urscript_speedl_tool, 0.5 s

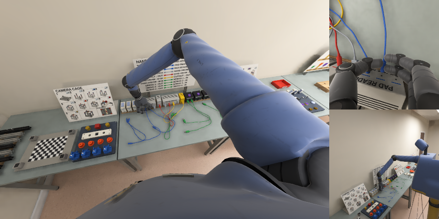R -177 823 619, 18 98 2, -94 18 -29, 1, tips 0 -14 158, 15 9 160, -15 11 160. Base. Head -12 52. Camera 866, 0 79 61, 100 0 0

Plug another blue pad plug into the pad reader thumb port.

speedl(in_tool([-0.006, -0.002, -0.001, 0.00, 0.00, 0.00]), a=5)
rq_move(255)
set_thumb([0.000, 0.000, 0.000])
set_index([0.000, 0.000, 0.000])
set_middle([0.000, 0.000, 0.000])
set_base([0.000, 0.000, 0.000])
set_head([0.00, 0.00])
